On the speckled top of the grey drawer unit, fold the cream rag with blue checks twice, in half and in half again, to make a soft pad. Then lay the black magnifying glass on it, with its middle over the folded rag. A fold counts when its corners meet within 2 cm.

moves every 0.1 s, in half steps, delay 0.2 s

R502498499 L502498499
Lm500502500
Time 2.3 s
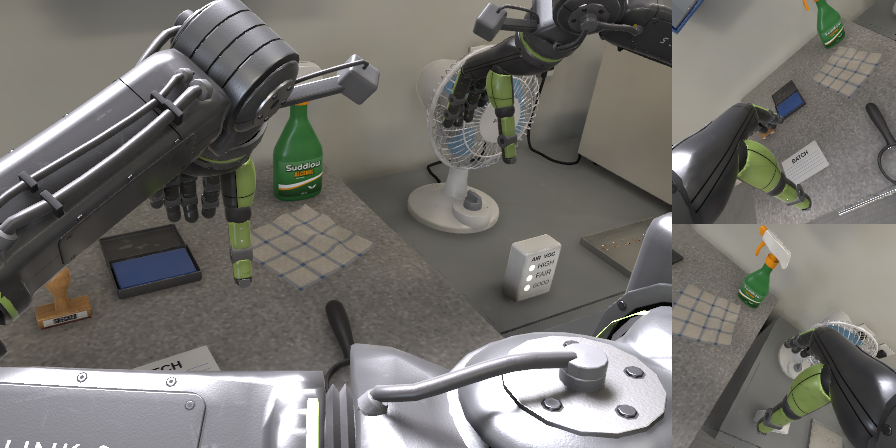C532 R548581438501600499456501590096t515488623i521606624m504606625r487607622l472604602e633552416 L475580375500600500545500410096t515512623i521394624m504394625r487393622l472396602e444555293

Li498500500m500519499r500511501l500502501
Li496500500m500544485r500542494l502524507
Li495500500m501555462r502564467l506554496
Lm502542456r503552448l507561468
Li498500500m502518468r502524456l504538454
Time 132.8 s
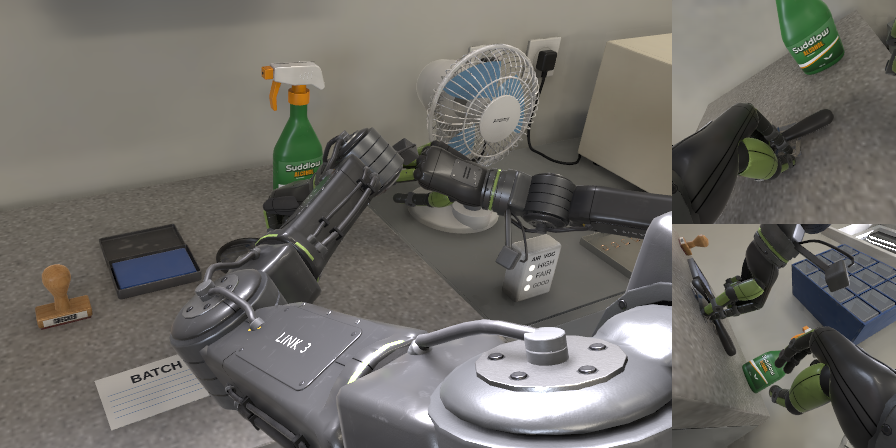C532 R525615461435553554431429486024t515527624i523567626m506566625r490541566l479539560e638593403 L492626441492599507571511431000t514462625i516447626m507456566r490458557l478460553e483587348

L502494493i499494500m500501504l500500502
L501490494t500502500m500501503r500500502
L500482497i500501500l501500502
L500476497t500499500i500501500r500500501
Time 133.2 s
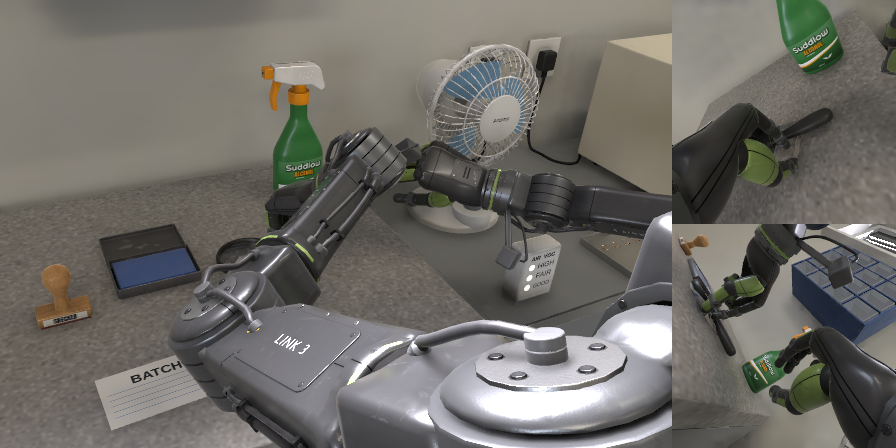C532 R525615461435553554431429486024t515527624i523567626m506566625r490541566l479539560e638593403 L492626440492599507571511431006t515468624i516438625m507456573r490460564l478461557e483587348

L500472497l500500502
L499472498
L500476497l500500501
L500486497
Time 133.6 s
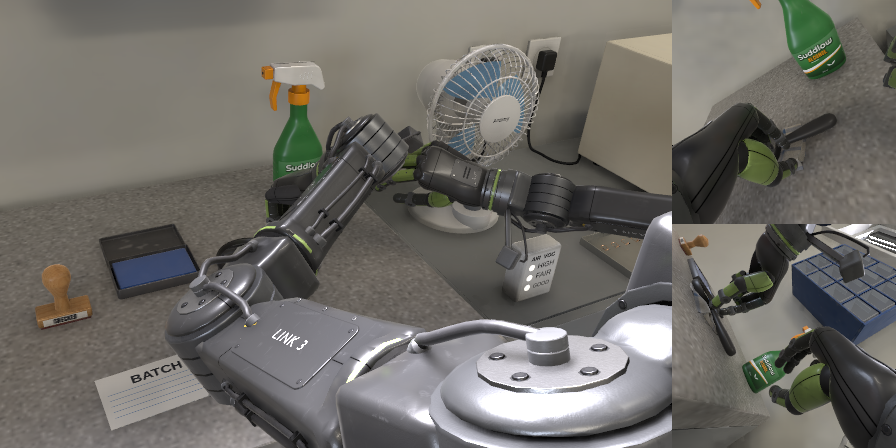C532 R525615461435553554431429486024t515527624i523567626m506566625r490541566l479539560e638593403 L492621440492599507571511431005t515468624i516439625m507457574r490460566l479461559e482586348

hold
hold
L501508492500504500500t500502500i500497500
L502516486501506502500t500503500
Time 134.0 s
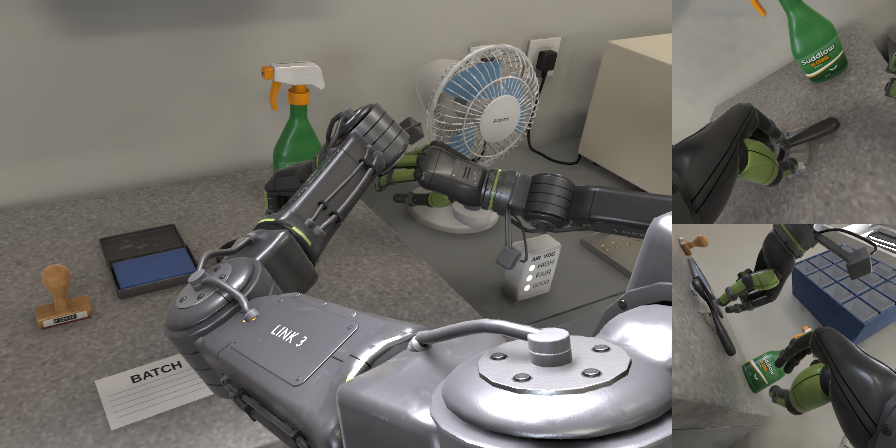C532 R525615461435553554431429486024t515527624i523567626m506566625r490541566l479539560e638593403 L492619440492599507571511431005t515468624i516439625m507457574r490460566l479461559e482584349

L502520486501506502500
L501518489503504500500
L501516494t500501500e495502494
L500516497e499500498
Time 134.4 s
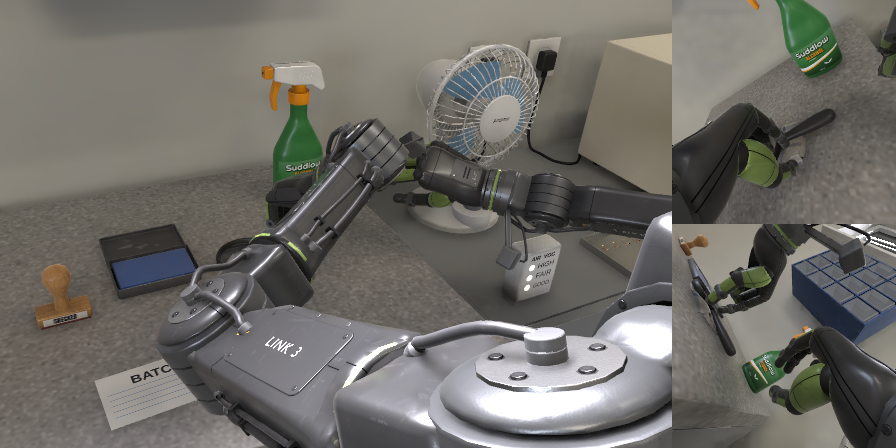C532 R525615461435553554431429486024t515527624i523567626m506566625r490541566l479539560e638593403 L493622438492599508569511428008t515470624i516437625m507457574r490460566l479461559e481587347

L499512498
L500512497
L500506497
hold
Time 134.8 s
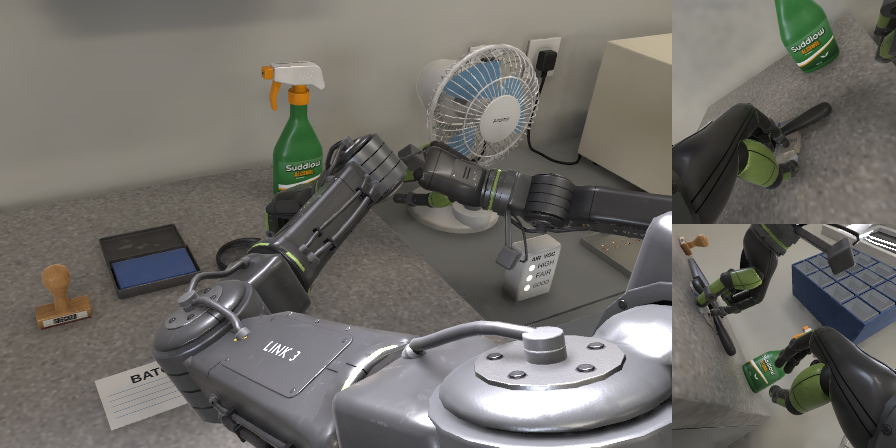C532 R525615461435553554431429486024t515527624i523567626m506566625r490541566l479539560e638593403 L493626438492599509568512428009t515471624i516436625m507457574r490460566l479461559e480588346

Li499499500
L499498498500502500500
hold
hold
L497496500499500498500t500495500i500504500
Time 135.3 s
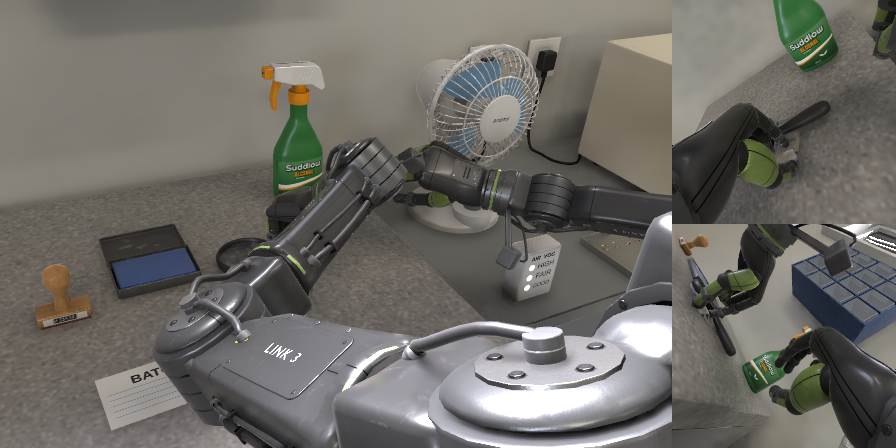C532 R525615461435553554431429486024t515527624i523567626m506566625r490541566l479539560e638593403 L493627438492599509568512427010t515471624i515436625m507457574r490460566l479461559e480588345

L494496502498500497500
L494496505496500495500t500495500i501505500
L494496505492500493500t500495500i501505500
L494494505490500490500t500496500i501504500
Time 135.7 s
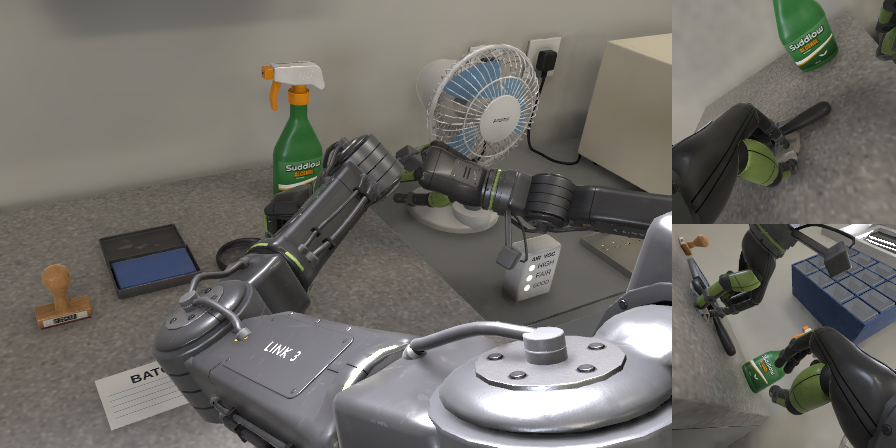C532 R525615461435553554431429486024t515527624i523567626m506566625r490541566l479539560e638593403 L492627438493599508568511427007t515469625i515438625m507457574r490460566l479461559e480587346

L492496503490500490500t500495500i500504500
L494496502490500490500t500495500i500504500
L496496501490500490500t500495500i500504500
L497496500492500493500t500494500i501505500
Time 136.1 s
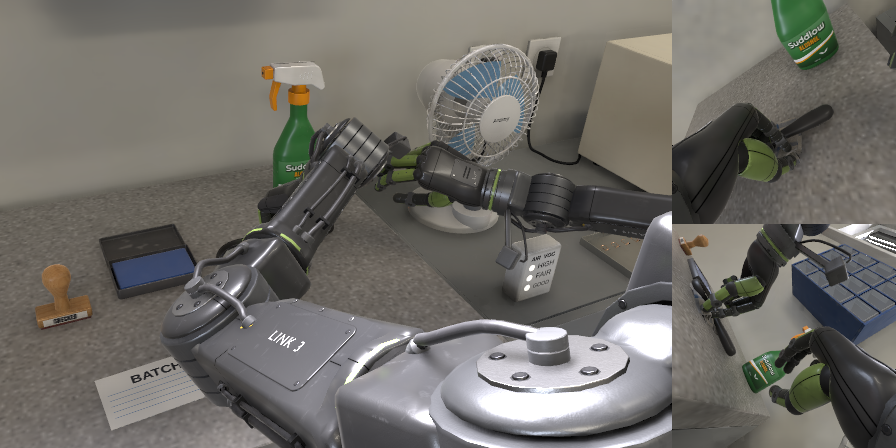C532 R525615461435553554431429486024t515527624i523567626m506566625r490541566l479539560e638593403 L491626440499600502568502427000t515463625i516444625m507457574r490460566l479461559e482585348

L497496500t500493499i501506499
L499498498499500498500t500492499i501507498
Lt500495498i500505499
Lt501487495i502512496m500500499r500500499l500500499
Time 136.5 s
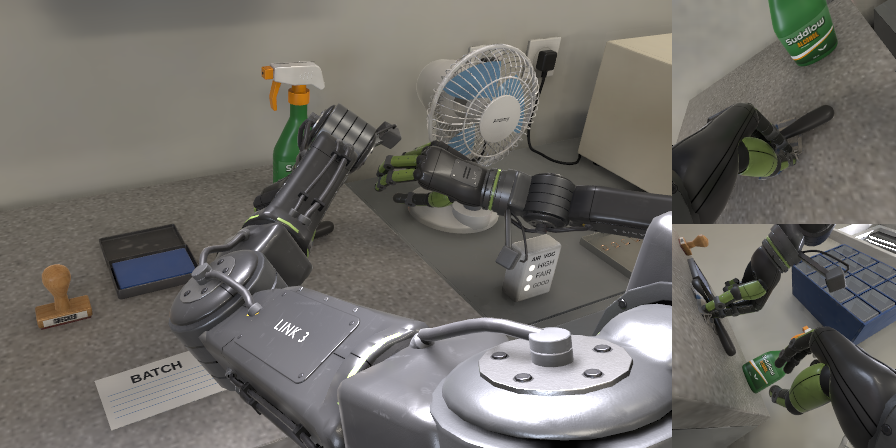C532 R525615461435553554431429486024t515527624i523567626m506566625r490541566l479539560e638593403 L491626440504600495568494427000t515461626i516445626m507457574r490460566l479461559e483583350

Lt502480492i504520492m500500497r500500497l501500497
Lt502474489i504523490
Lt502472490i504522490m500500497r500500497l501499497
Lm500500497r500500497l501499497
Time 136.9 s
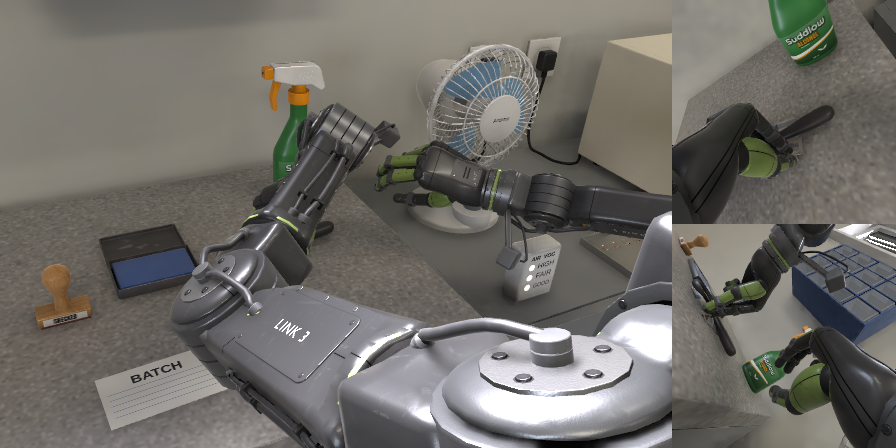C532 R525615461435553554431429486024t515527624i523567626m506566625r490541566l479539560e638593403 L491626440505600495568493427000t515463626i517448625m507457573r490460565l479461558e483583350

Lt502472490m500500497
Lm500500497r500500497l500500498
Lm500500497r500500497l500500498
Lm500500497l500500498
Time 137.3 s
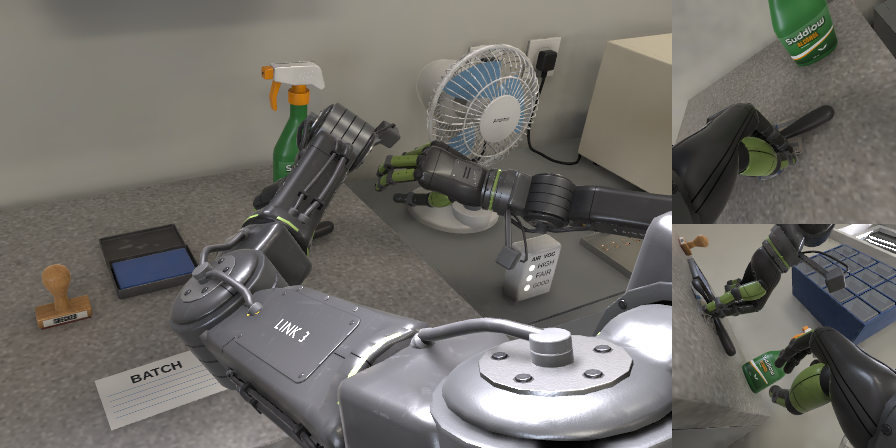C532 R525615461435553554431429486024t515527624i523567626m506566625r490541566l479539560e638593403 L491626440505600495568493427000t515460626i517446626m507457569r490460561l479460555e483583350

L499496498502500503500i504525489m500500497r500499498l500499498
L500494497505500503500
L499496496506500505500m500499498r500499498
L499496496506500505500r499499499l500499499
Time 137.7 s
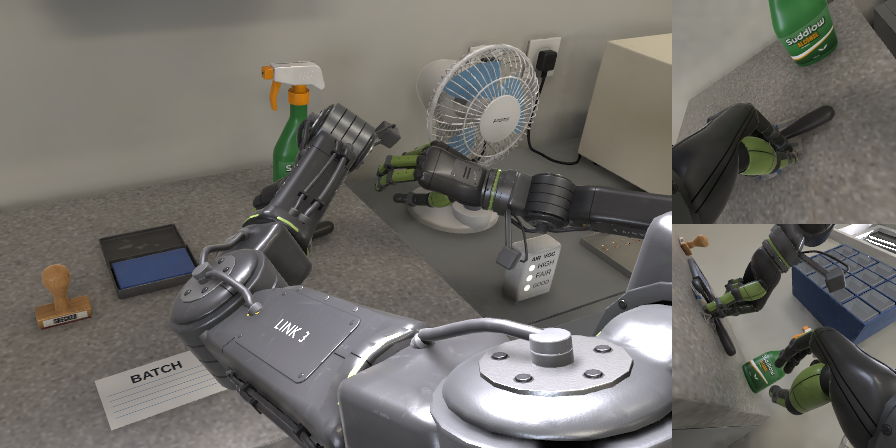C532 R525615461435553554431429486024t515527624i523567626m506566625r490541566l479539560e638593403 L490626440504600495568494427000t515460626i517446626m507457565r490460558l479460552e483583350

L499494496505500503500
L499494496505500503500m500499499r499499499
L499494496505500506500r500498499
L500494497505500506500
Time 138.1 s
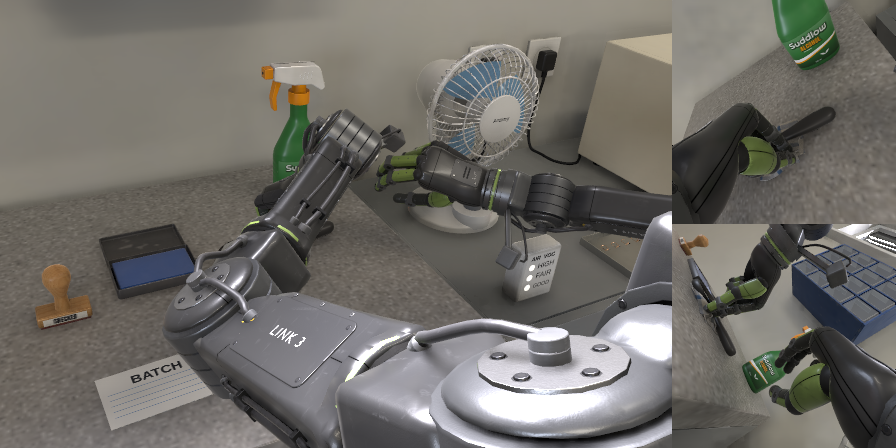C532 R525615461435553554431429486024t515527624i523567626m506566625r490541566l479539560e638593403 L490625440501600500568499427000t515460626i516446626m507456563r490459557l478459551e482584349

L500496497506500505500
L499496496506500505500
L499494496505500503500
L499494496504500505500
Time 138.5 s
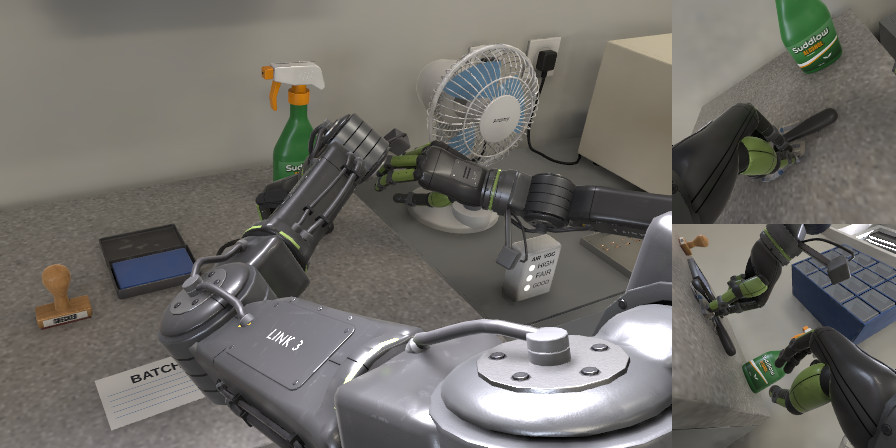C532 R525615461435553554431429486024t515527624i523567626m506566625r490541566l479539560e638593403 L490624440496600504568505427000t515460626i516446626m507455563r490457556l478459551e481585348

L500496497506500505500
L502496496509500508500
L502496493513500513500
L502498493518500516500
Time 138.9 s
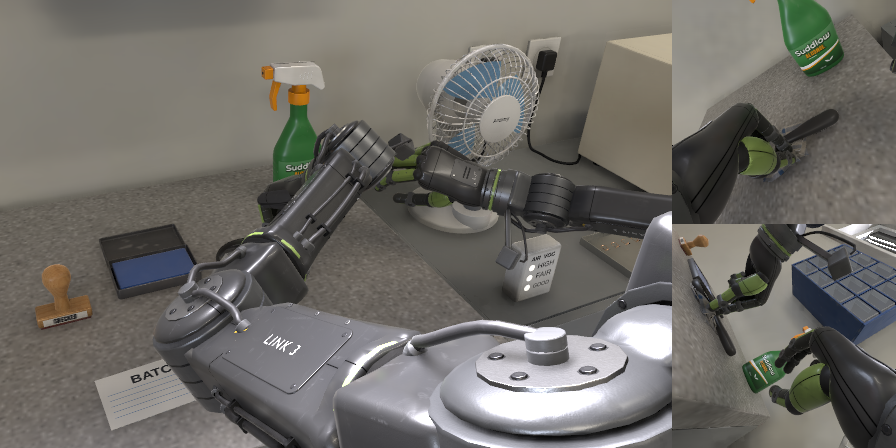C532 R525615461435553554431429486024t515527624i523567626m506566625r490541566l479539560e638593403 L490624440493600507568510427000t515460626i516446626m507455563r490457556l478459551e480586347

L502500493519500518500
L502500493520498520500
L502500493522498518500e497510490
L502500493522500518500
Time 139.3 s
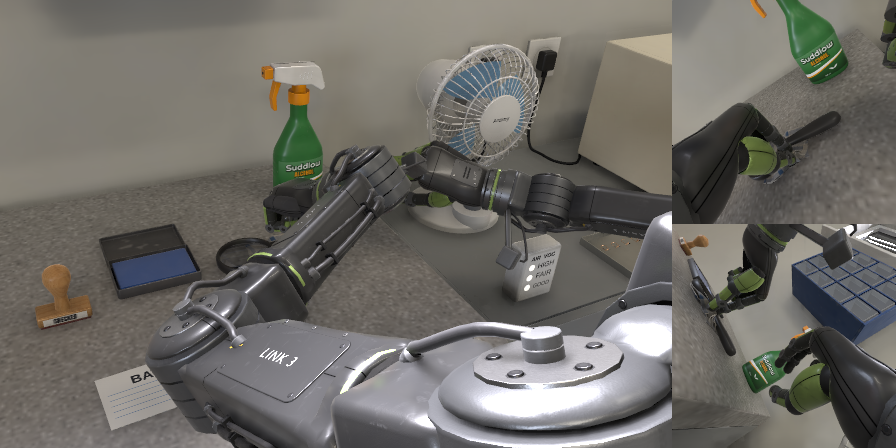C532 R525615461435553554431429486024t515527624i523567626m506566625r490541566l479539560e638593403 L490624440481596520565527429000t515460626i516446626m507455563r490457556l478459551e479589344

L501498494522500521500
L502500493520500520500
L503500495517500515500
L502500496511500511500
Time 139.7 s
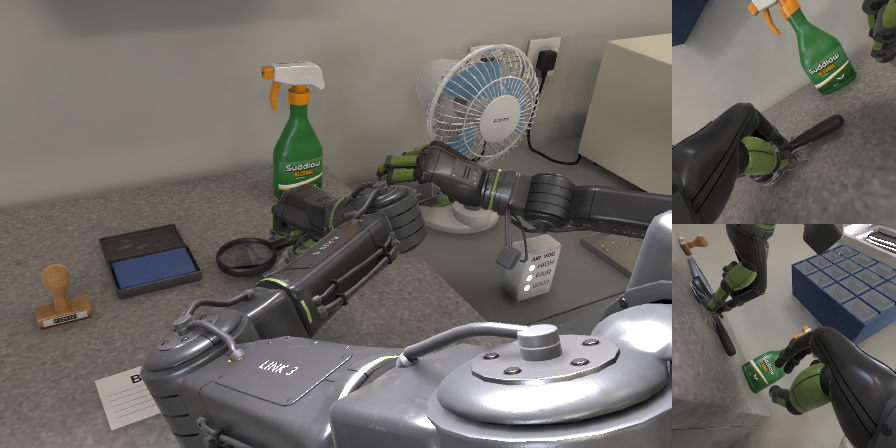C532 R525615461435553554431429486024t515527624i523567626m506566625r490541566l479539560e638593403 L490623439467588535560548436000t515460626i516446626m507455563r490457556l478459551e479592341

L500500497508500507500
hold
hold
hold
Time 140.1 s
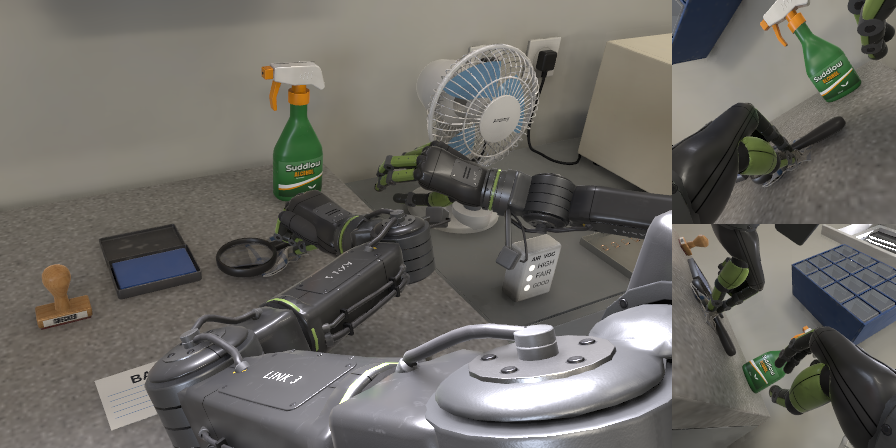C532 R525615461435553554431429486024t515527624i523567626m506566625r490541566l479539560e638593403 L491623439460581543555559441000t515460626i516446626m507455563r490457556l478459551e479594340

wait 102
L502500496499500498500
L506502495496500498500
L509504495496500498500
L508502497498500497500t502475490i504524489
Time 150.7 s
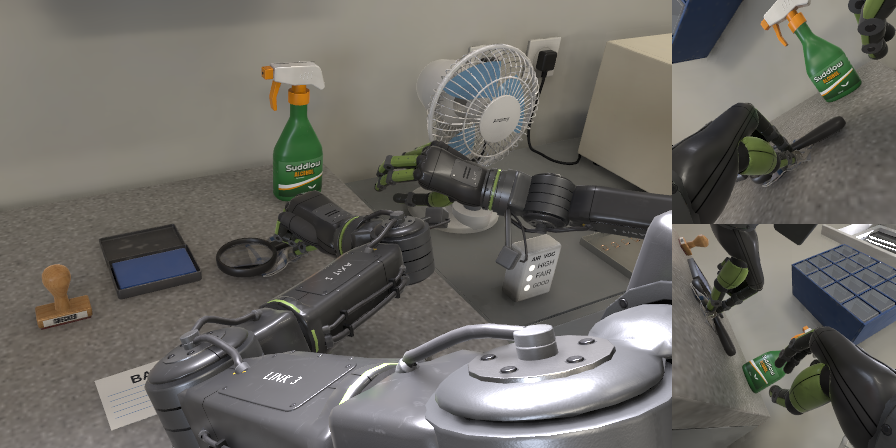C532 R525615461435553554431429486024t515527624i523567626m506566625r490541566l479539560e638593403 L491624439461581542556558441000t515460626i516446626m507455563r490457556l478459551e479594340

L505500496t502482493i503517493m500501503r500501502l500501501
Lt500497497i500503497m500502507r500501504l501502505
Lt499507499i498494499m500501507r500503507l501503506
Lt499508499i497493499m500500506r500502508l501501507
